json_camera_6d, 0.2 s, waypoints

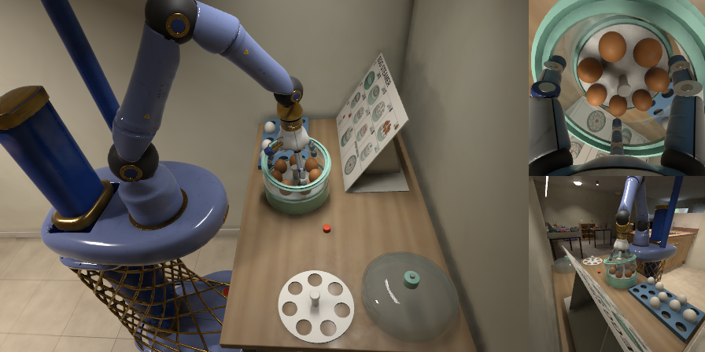R 94 -27 995, 14 73 67, -21 -64 74, 142, tips 0 -83 147, 72 42 146, -70 40 147. Base. Camera 780, -13 -73 -67
{"arm": {"position": [0.094, -0.027, 0.995], "rotation": [-0.969, 0.239, -0.064, -0.207, -0.640, 0.740], "gripper": 0.142, "thumb": [0.000, -0.083, 0.147], "index": [0.072, 0.042, 0.146], "middle": [-0.070, 0.040, 0.147]}, "base": [0.000, 0.000, 0.000]}

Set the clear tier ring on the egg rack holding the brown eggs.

{"arm": {"position": [0.093, -0.029, 0.997], "rotation": [-0.969, 0.239, -0.064, -0.207, -0.640, 0.740], "gripper": 0.137, "thumb": [0.000, -0.074, 0.149], "index": [0.062, 0.036, 0.150], "middle": [-0.062, 0.036, 0.150]}, "base": [0.000, 0.000, 0.000]}
